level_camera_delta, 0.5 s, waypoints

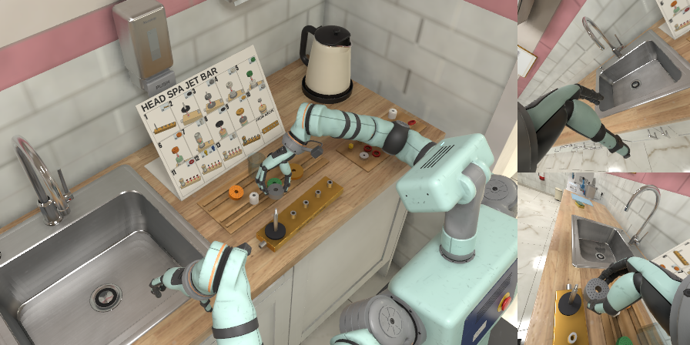R 31 967 843, 4 94 -35, -100 1 -8, 34, tips 13 15 105, 20 61 105, 6 61 105. L -148 846 470, -1 100 0, 93 1 -38, 81, tips 13 10 103, 18 -89 104, 3 -90 105. Base. Camera 1118, -1 73 68, 100 1 0

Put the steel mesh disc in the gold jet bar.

R500509468500500500486t501517497i499492499m500492498 L500500500 B500500500
